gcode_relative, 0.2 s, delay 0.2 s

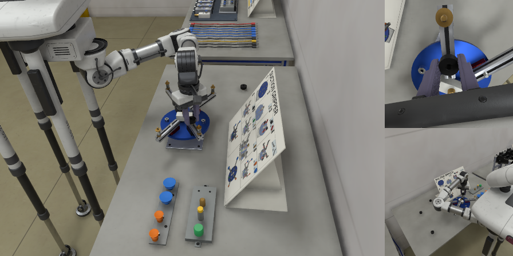R 605 -192 145, 1 -1 -100, -84 -55 -1, 27. Base. Camera 661 -1060 820, -5 77 -63, 100 2 -5

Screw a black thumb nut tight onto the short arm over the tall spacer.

G91 G1 X0.0 Y0.0 Z0.0 A0.0 B0.0 C0.0 S42.3
